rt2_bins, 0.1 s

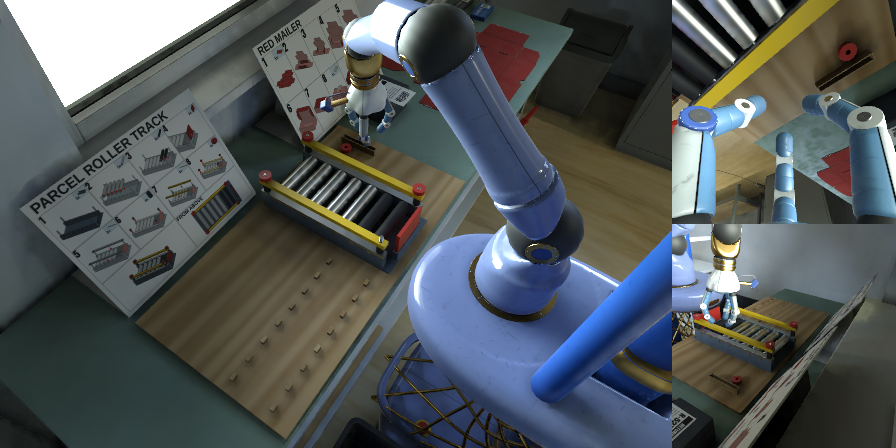R 491 -181 173, -4 -13 -99, 39 -92 11, 40, tips 0 -28 146, 24 14 147, -24 14 147. Base. Camera 78 549 900, 35 -50 -79, -82 -57 0

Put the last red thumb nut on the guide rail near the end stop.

0 136 126 125 128 134 161 184 128 128 128 128 128 128 128 128 128 128 128 128
